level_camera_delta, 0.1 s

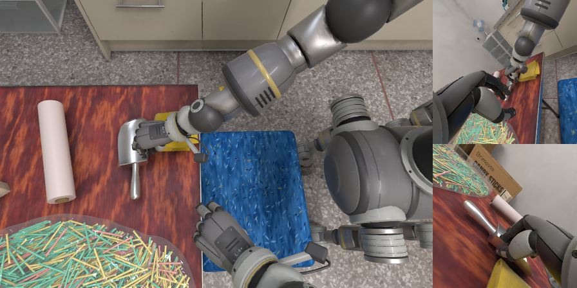R -147 595 204, -33 94 -5, -93 -34 -15, 0, tips 13 31 105, 21 43 106, 5 42 106, -8 34 49, -18 34 44. L 19 460 32, -17 97 19, 65 26 -71, 24, tips 12 -21 104, 20 -58 105, 5 -58 105, -8 -34 55, -18 -33 50. Camera 1194, 4 93 36, 100 -4 0

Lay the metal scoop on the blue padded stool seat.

R510500475499484500500t501511496i498494497m499495497r500501499l500500500 L500500500500500500501t500500500i500500499m500500500r500500500l500500500
